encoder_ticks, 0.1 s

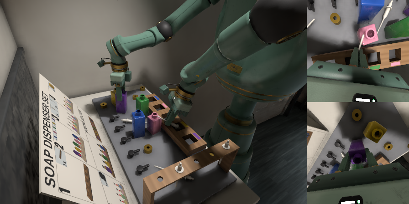R joints 37 29 -42 76 78 -109 97, 480 -267 100, 0 0 -100, -58 -81 0, 42. L joints 80 -8 -135 87 -145 56 -92, 369 -55 68, 32 -12 -94, -36 -93 0, 3. Torso joints 516. Base. Camera 687 368 493, -42 -73 -54, -88 48 4
2474,2379,1572,2908,2936,807,3150,42,2959,1953,509,3033,402,2682,997,3,516,0,0,2048

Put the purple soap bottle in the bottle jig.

2485,2390,1576,2940,2973,763,3185,32,2990,1961,520,3067,415,2693,993,0,516,0,0,2048
